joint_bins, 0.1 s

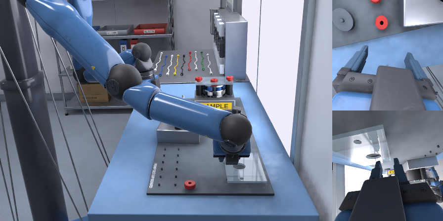R joints 26 43 38 41 -101 66, 608 -308 56, 1 71 -70, -100 2 0, 31. L joints -25 -12 128 0 -107 1, 347 94 61, 14 -6 -99, -40 -92 0, 94. Torso joints 724. Base. Camera 509 -1213 560, -8 93 -37, 100 6 -5

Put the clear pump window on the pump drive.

127 129 123 127 132 125 84 128 128 128 128 128 128 255 128 128 128 128
